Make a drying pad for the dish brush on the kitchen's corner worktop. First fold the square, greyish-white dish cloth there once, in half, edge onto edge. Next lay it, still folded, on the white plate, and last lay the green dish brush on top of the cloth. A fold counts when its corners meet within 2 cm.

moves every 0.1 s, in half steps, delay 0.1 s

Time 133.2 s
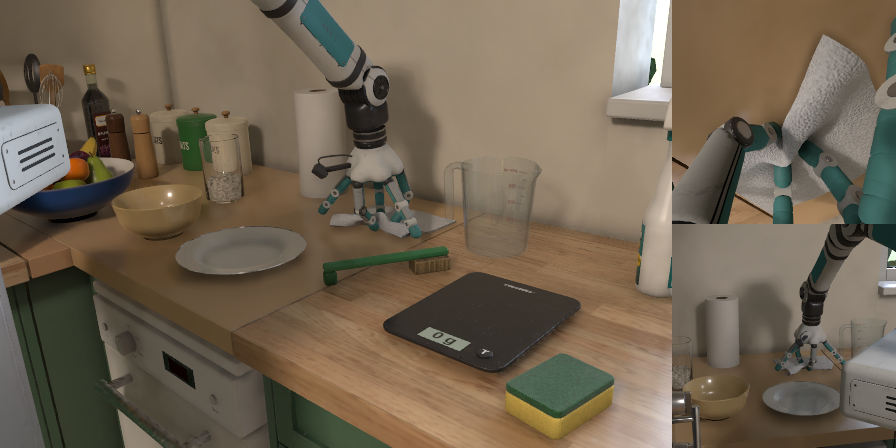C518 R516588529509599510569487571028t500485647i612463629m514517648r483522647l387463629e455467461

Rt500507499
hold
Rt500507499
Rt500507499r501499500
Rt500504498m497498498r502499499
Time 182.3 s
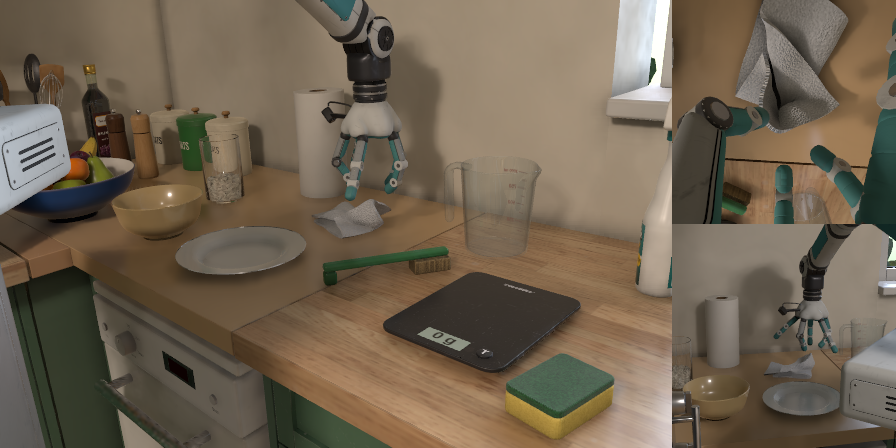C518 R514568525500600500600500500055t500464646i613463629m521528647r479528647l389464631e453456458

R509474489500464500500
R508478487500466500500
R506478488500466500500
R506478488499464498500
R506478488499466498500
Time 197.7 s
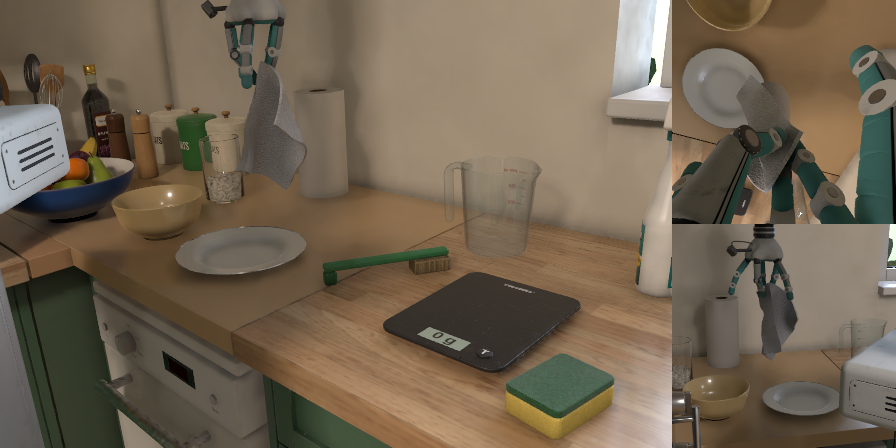C518 R465520538500600500598500517001t500490647i589471645m504505650r493506651l411471645e424423451

hold
hold
hold
R498498501500508500500
R495498503500518500500
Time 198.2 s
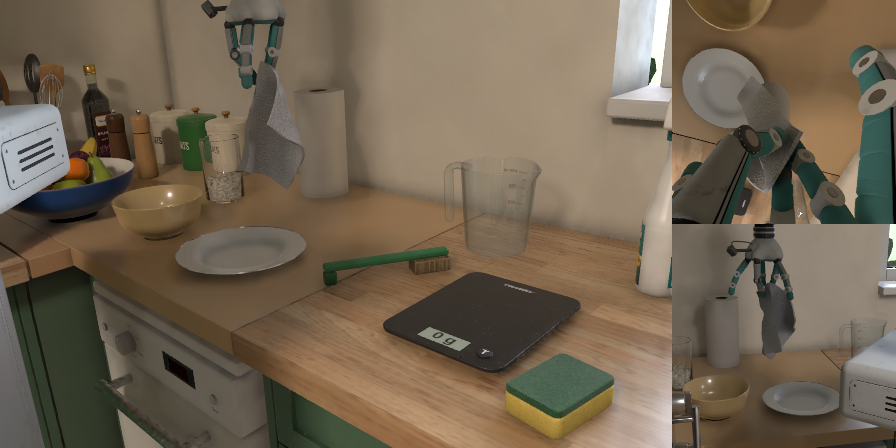C518 R465520538500600500599500515001t500490647i589471645m504505650r493506651l411471645e424423451

R492498506500528500500
R489498508500534500500
R489498508500536500500
R490498510500538500500
R490498510502538499500
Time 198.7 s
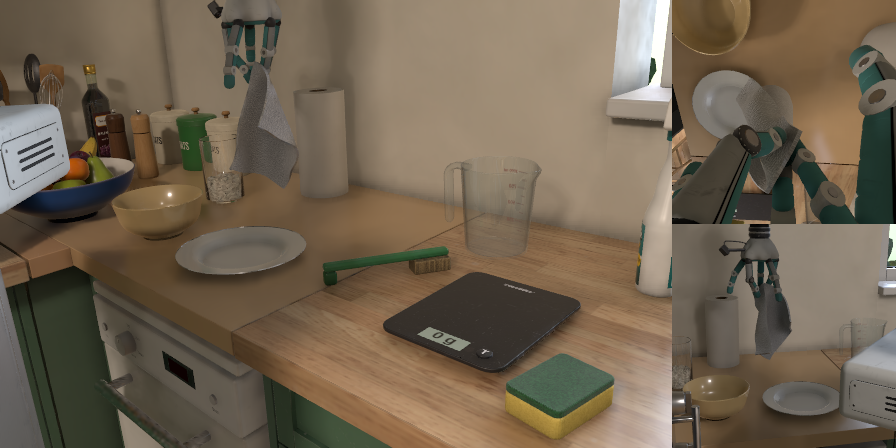C518 R463520541500600500599500484001t500490647i589471645m505505650r494506651l411471645e423424453

R490498510502536499500
R489498508501536502500
R490498510501538502500
R490498510500538500500
R490498510500536500500
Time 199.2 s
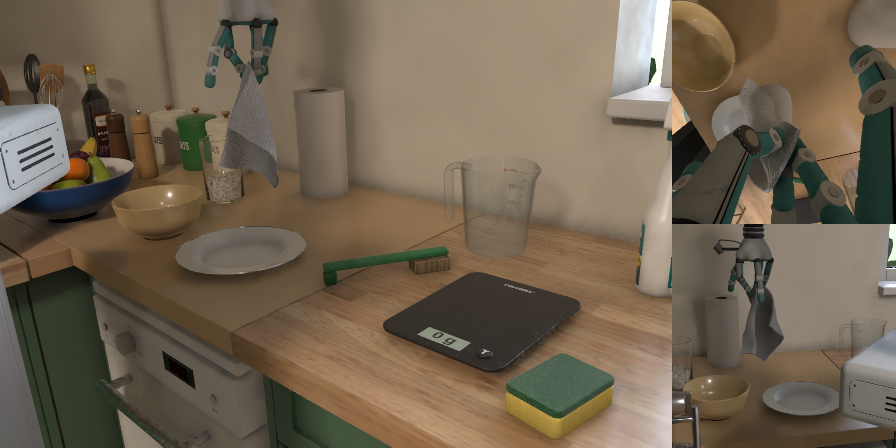C518 R460520544500600500587500451001t500490647i589471645m505505650r495507650l411471645e422425455

R489498508500536500500
R490498507500536500500
R490498507500538500500
R490498510500538500500
R490496510500536500500
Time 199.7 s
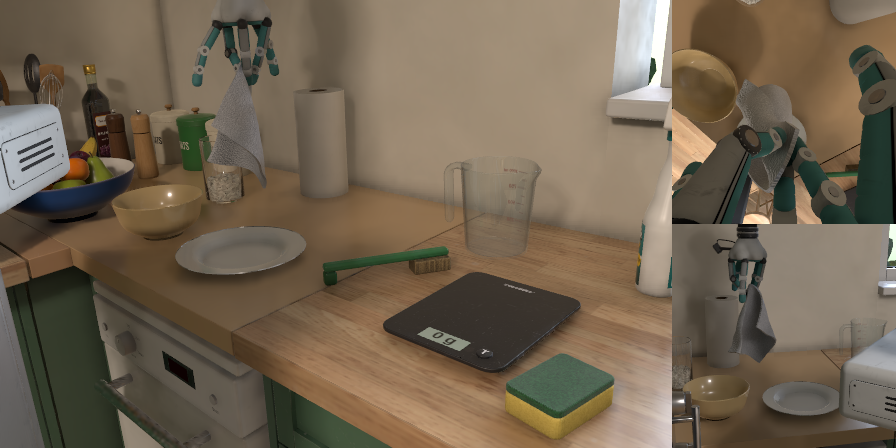C518 R457520547500600500566500425001t500490647i589471645m506504650r496507650l411471645e421427457

R490498510500536500500
R490498510500536500500
R490498510500536500500
R492498506502530499500
R494498502500522500500
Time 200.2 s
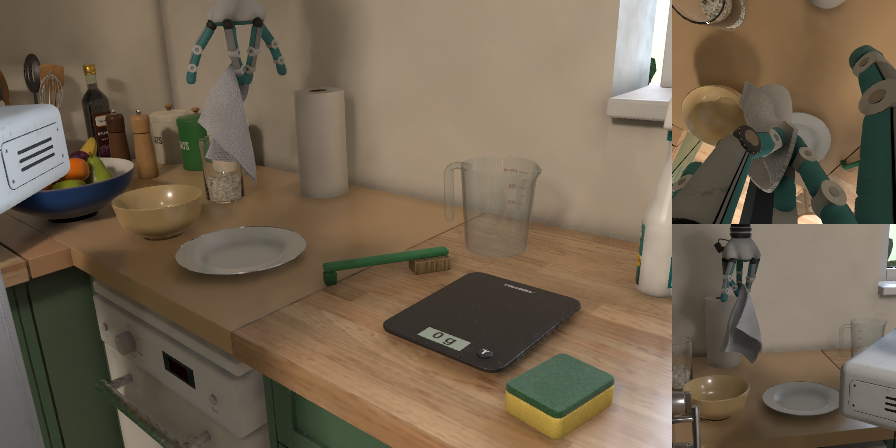C518 R455520550500600500538500408002t500490647i589471645m507504650r497508650l411471645e420428458

R497496500501512502500
hold
hold
hold
R499498498
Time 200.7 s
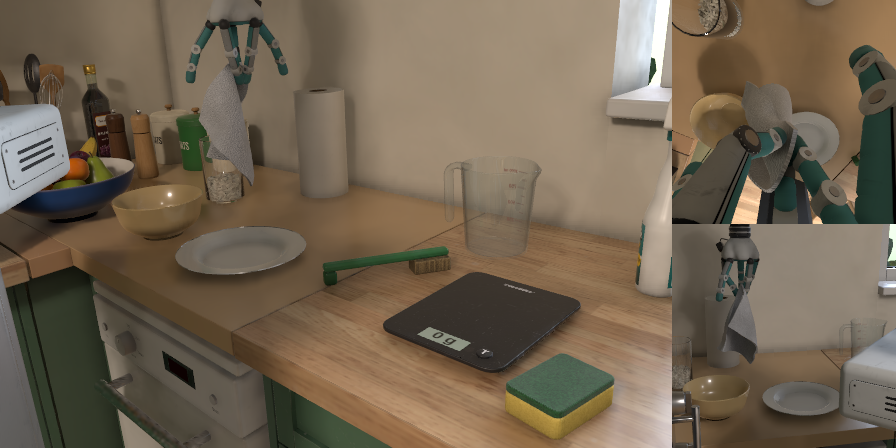C518 R454520550500600500533500406002t500490647i589471645m507504650r497508650l411471645e420428458

hold
hold
hold
hold
hold
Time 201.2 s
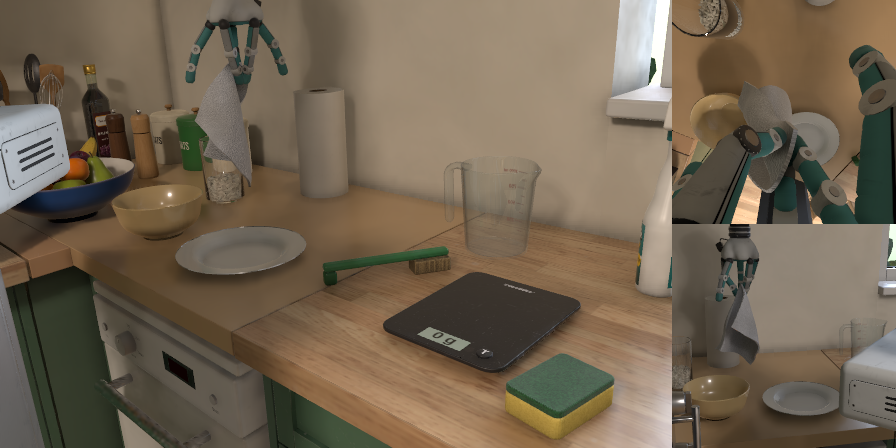C518 R454520551500600500533500406002t500490647i589471645m507504650r497508650l411471645e420428458

hold
hold
hold
hold
hold
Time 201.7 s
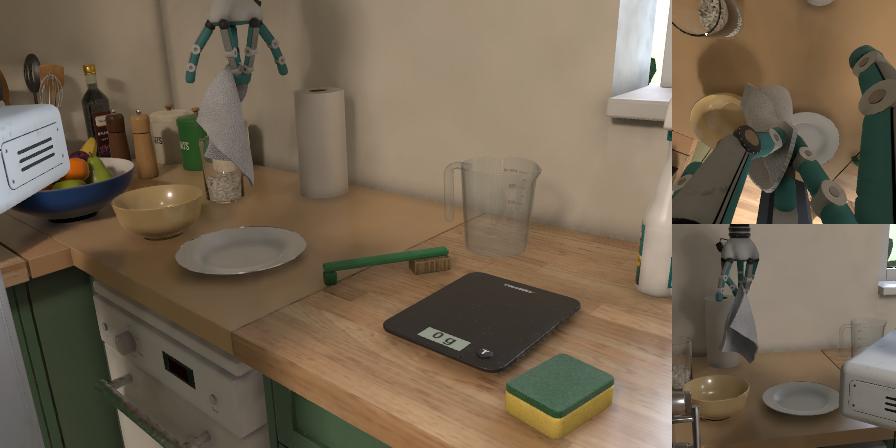C518 R454520551500600500533500406002t500490647i589471645m507504650r497508650l411471645e420428458

hold
hold
hold
hold
hold
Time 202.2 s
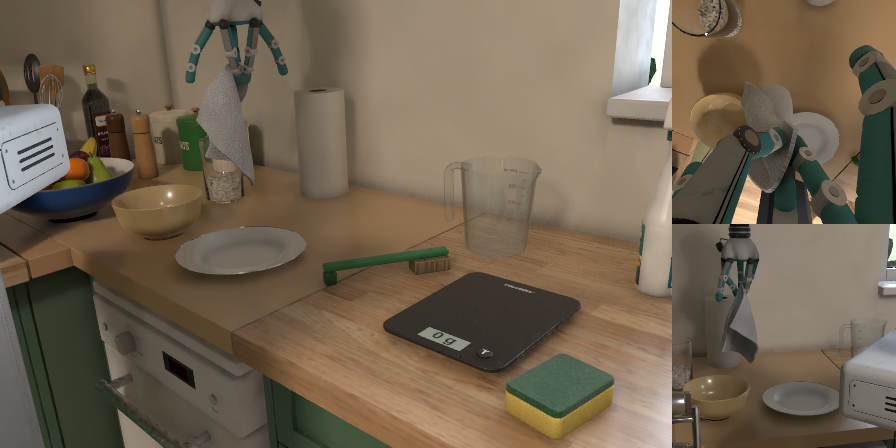C518 R454520551500600500533500406002t500490647i589471645m507504650r497508650l411471645e420428458

hold
hold
hold
hold
hold
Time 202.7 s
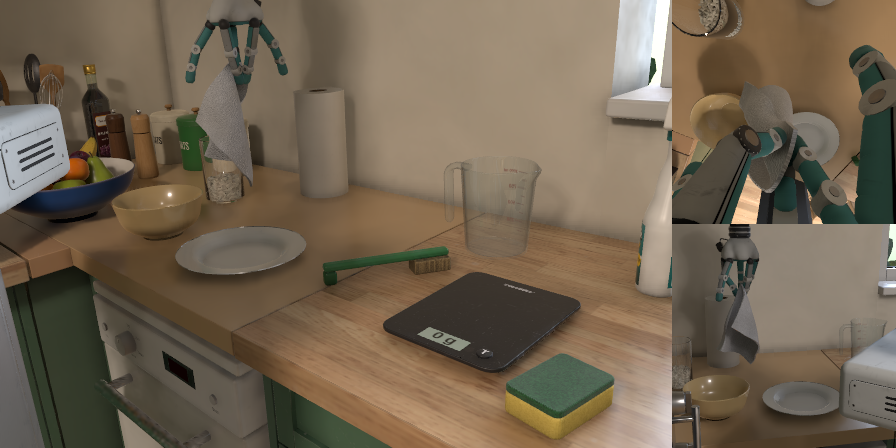C518 R454520551500600500533500406002t500490647i589471645m507504650r497508650l411471645e420428458

hold
hold
hold
hold
hold
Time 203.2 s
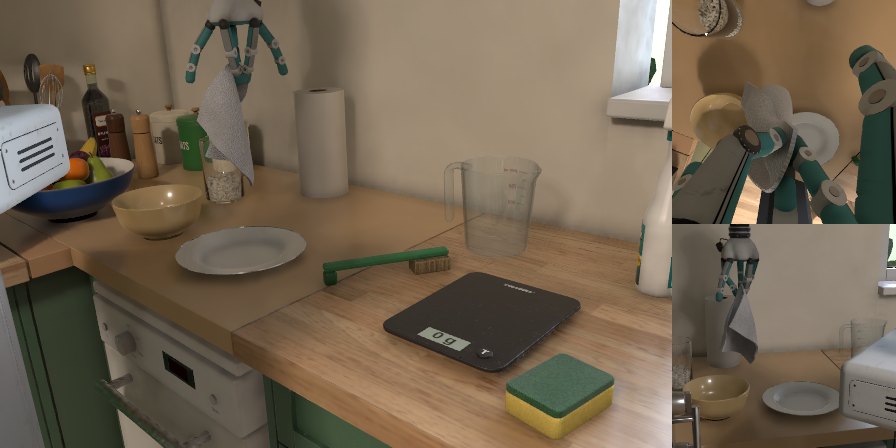C518 R454520551500600500533500406002t500490647i589471645m507504650r497508650l411471645e420428458

hold
hold
hold
hold
R499500498494500492500
R499504498488500484500
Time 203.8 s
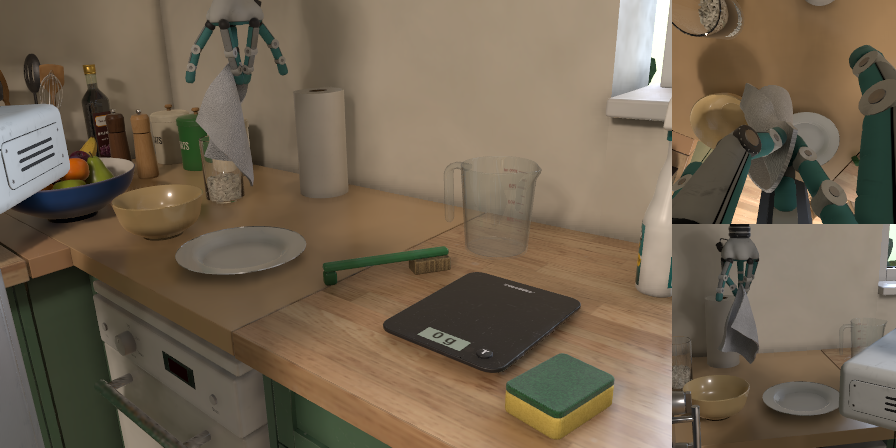C518 R454520550500600500533500406002t500490647i589471645m507504650r497508650l411471645e420429459

R494510499483500476500
R493518500483500473500
R494538502489500478500
R502556503497498485500
R532556504503498493500
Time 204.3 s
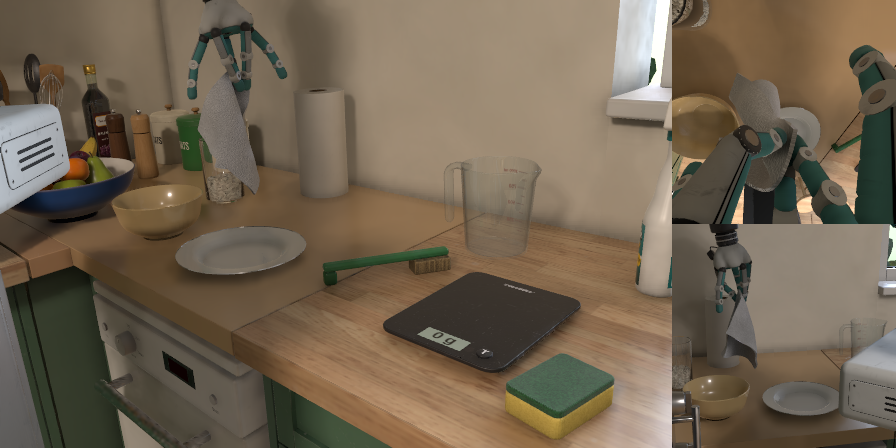C518 R454527551520597488531482407002t500490647i589471645m507504651r497508650l411471645e416434465

R562546505506498498500
R580542505506498501500
R579540508506498501500
R579540508507498500500
R578542503507498500500
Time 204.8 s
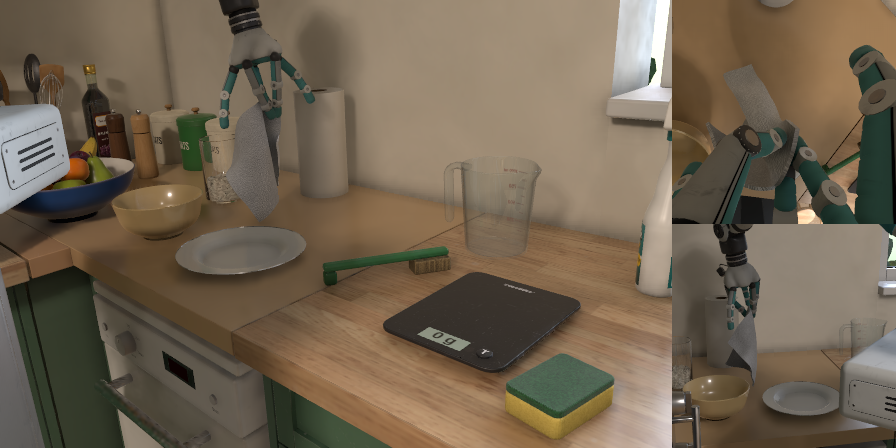C518 R471540554521597492533485407002t500490647i589471645m507504650r497508650l411471645e425444469

R575544495507498500500
R575544491507498500500
R573544485507498500500
R574546479507498500500
R571546476
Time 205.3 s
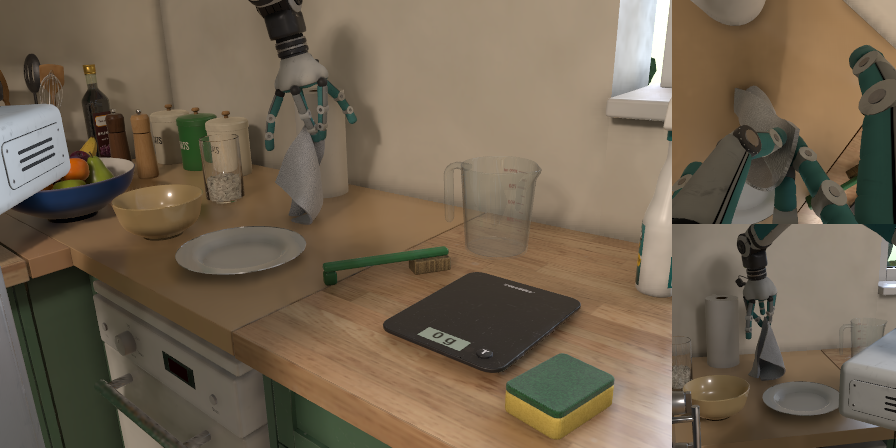C518 R489551553521598497534490407002t500490647i589471645m507504650r497508650l411471645e434452469

R570546477504498499500
R567550477507498500500
R565554474509498499500
R558558468509498499500
R551562468507496500500
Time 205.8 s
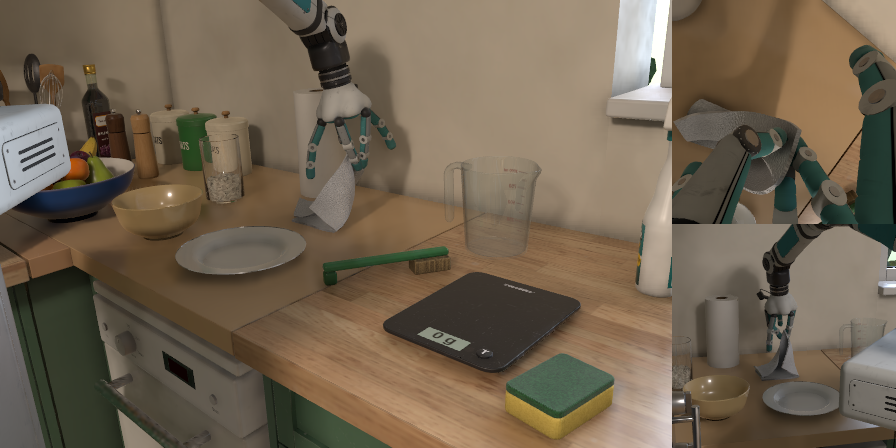C518 R510567546521598504536496407002t500490647i589471645m507504650r497508650l411471645e446463467

R543566467507496500500
R537564469509498499500
R527548473507498500500
R516530481506498501500
R507512490
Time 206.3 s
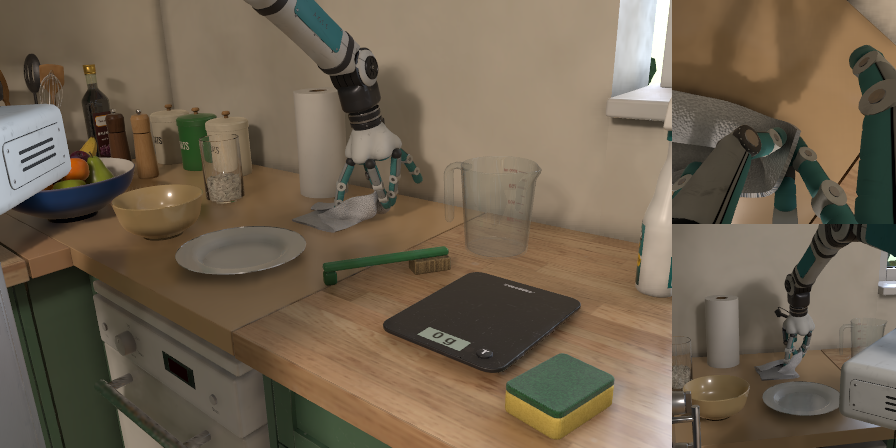C518 R521583539520597510539502408002t500490647i589471645m507504650r497508650l411471645e453470464

R501504494502500499500
hold
hold
hold
hold
R499500498498490497500
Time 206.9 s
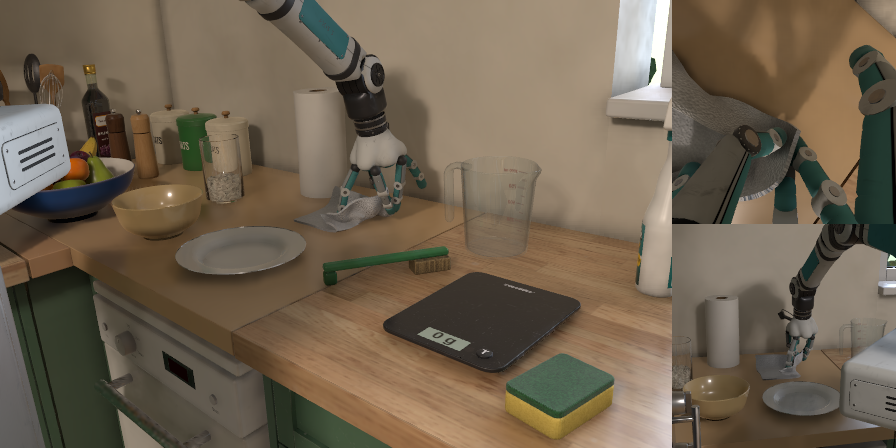C518 R521583539519597512538503408002t500490647i589471645m507504650r497508650l410469644e453470464

R499500498496480498500
R500498497494470499500l501502501
R499498496494464499500
R499496496494462499500
R500496497496462501500
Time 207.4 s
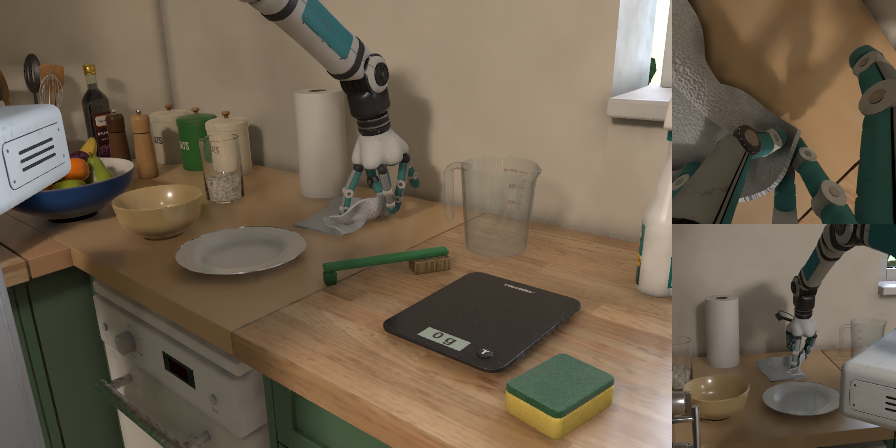C518 R522583539516598512561500421001t500490647i589471645m506504650r496507650l410470644e454471463

R502496496496462501500
R502494496494462502500
R500492497494462502500
R502494499496462501500
R502494499496462501500
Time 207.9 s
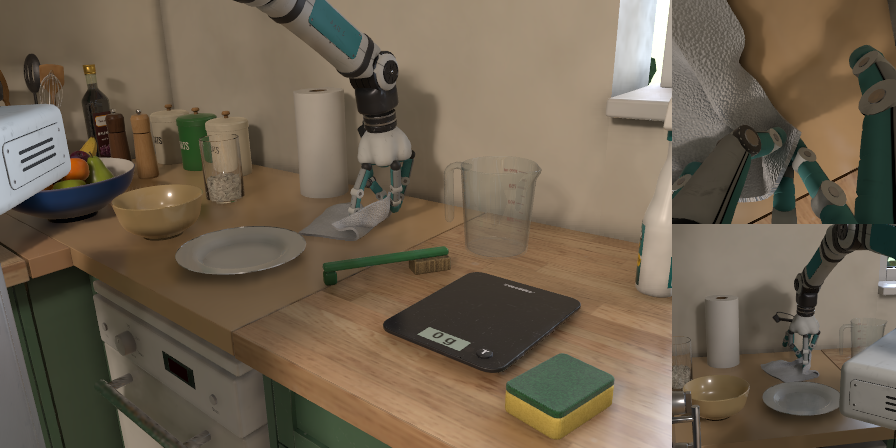C518 R523582539511599512585497447001t500490647i589471645m506505650r495507650l411471645e456474462

R499494498494464502500
R499494498496470501500
R500496497497476500500
hold
R498496497500496500500
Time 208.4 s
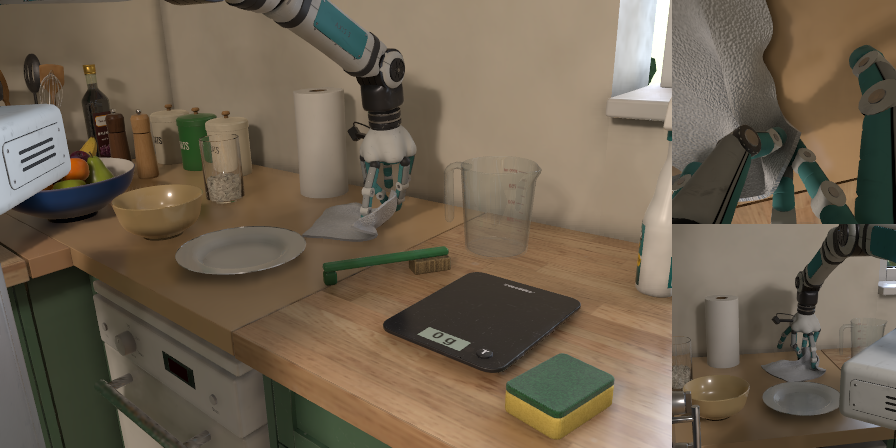C518 R523582538507599510595496470001t500490647i589471645m505505650r495507650l411471645e456478462

hold
hold
hold
R502500499t500534472m477471473r522471473
R505500497t500523481i506498497m485481482r515481482l494498497
R507502495t500499494i513496493m500502493r500500493l487496492
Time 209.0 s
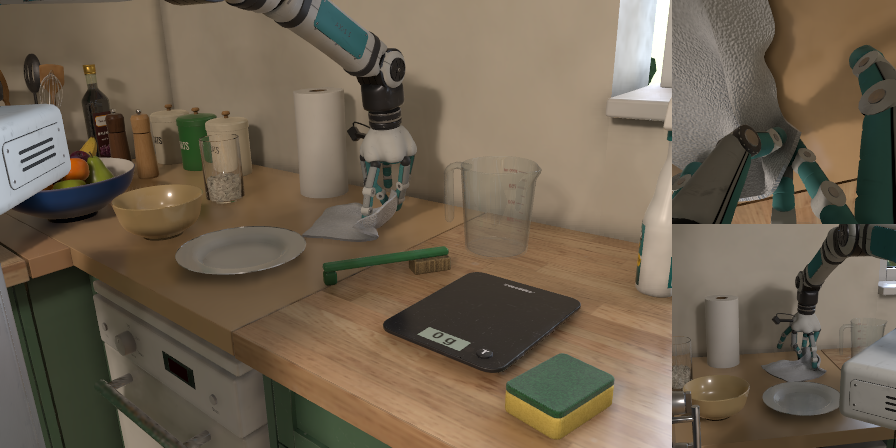C518 R523582538507599510595496470001t500490647i589471645m505505650r495507650l411471645e457478462

R509502496t500482499i517494489m511518496r489516496l481494487
R511502495t500478501i513496491m513520498r487519498l486496491
R514500495t500479503i511496492m513519500r488518500l490497493
R514496495t500492501m507509500r494509500l495498496
R511492495t500499500i506498495m502503500r498502500l496498496
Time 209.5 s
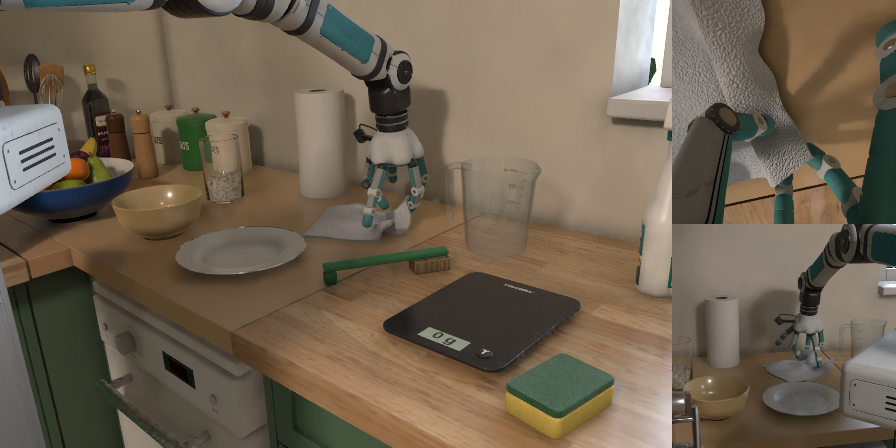C518 R527583538507599510595496470045t500468646i609464632m517524646r483524646l391465632e458483461

R508478497
R503464498
R500448497502500499500t500501500
R497438495503498498500
R489434488500488497500
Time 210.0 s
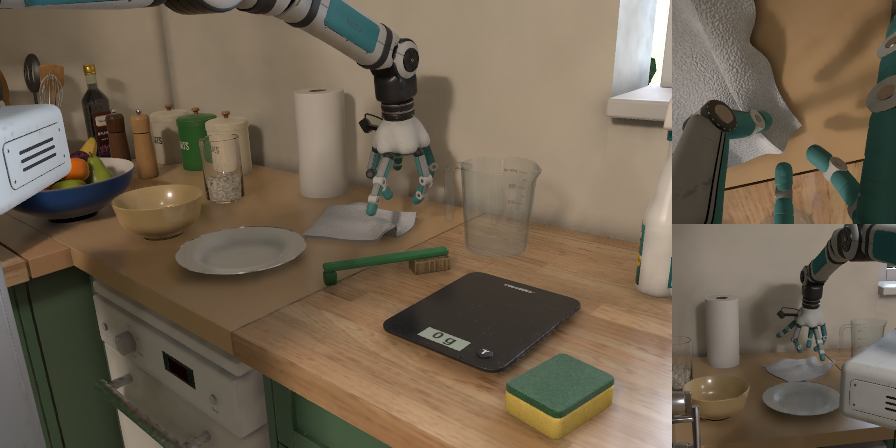C518 R529575537508599511595496470046t500469646i611464631m518525646r482525646l388463629e458475460

R479438481499478498500
R471454474497470500500
R466470470496468501500
R464484469496466501500
R465488471496464501500
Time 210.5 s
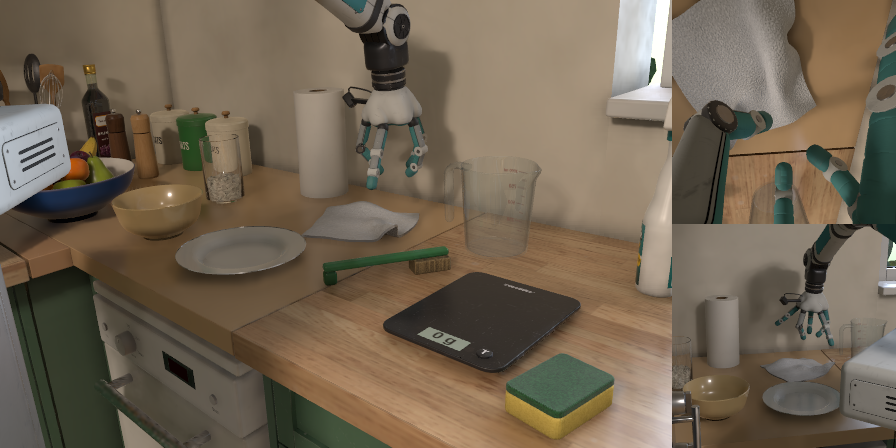C518 R522563532506599511600495493046t500469646i611464631m518525646r482525646l388463629e455456457

R464492469493464500500
R464492469493466500500
R464492469494466502500
R464490469494464502500
R464492469494464502500
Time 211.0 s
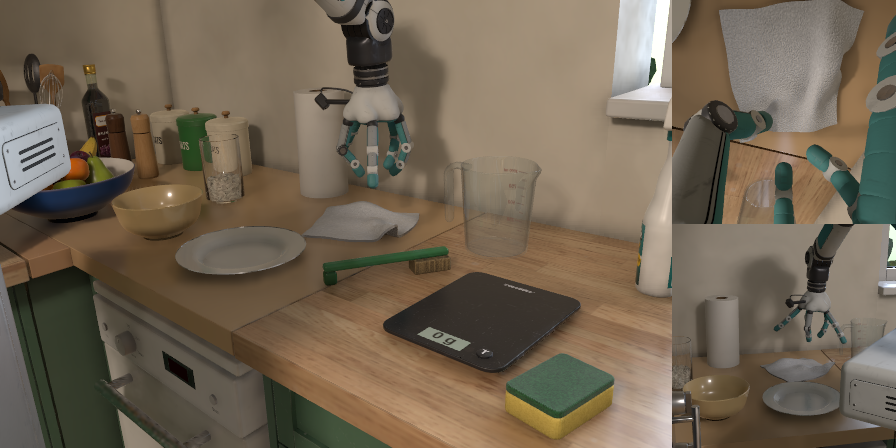C518 R513561524502600508596496526046t500469646i611464631m518525646r482525646l388463629e451447454

R465492471496466501500
R465492471496466501500
R465492471494466499500
R464492469493466500500
R466492470494466502500
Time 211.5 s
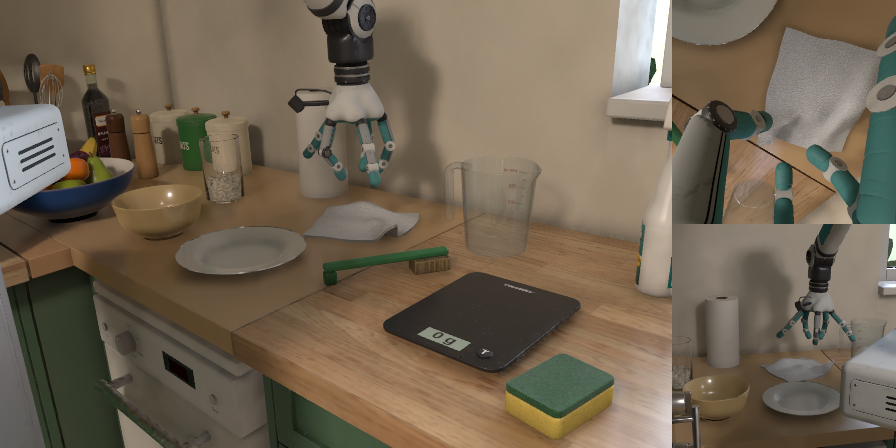C518 R504560516501600503583497556046t500469646i611464631m518525646r482525646l388463629e447438452

R473492475496472501500
R479494481496480501500
R487496489497488500500
hold
hold
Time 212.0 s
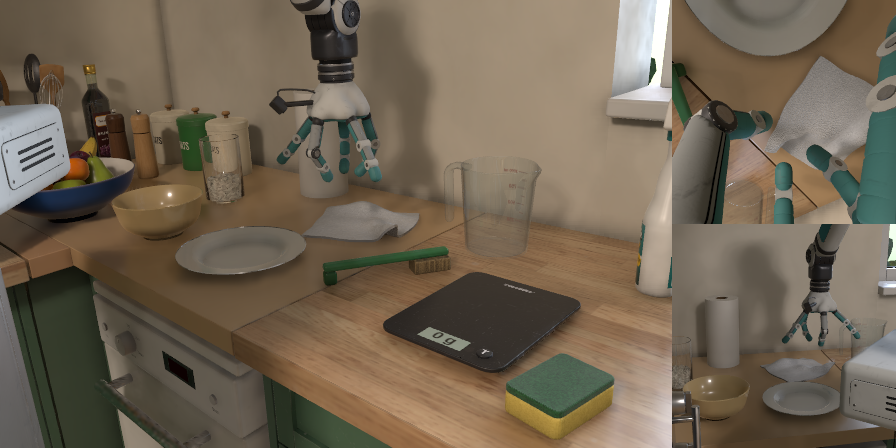C518 R499559512500600500570500571045t500469646i611464631m518525646r482525646l388463629e445435450

hold
Rt500486501i504499496m508510501r493510501l505502504
Ri492503507m512516504r491512502l517506513
Rt500488500i490503508m512516503r491512501l517506512
Ri483505513m512516502r491512501l518506511
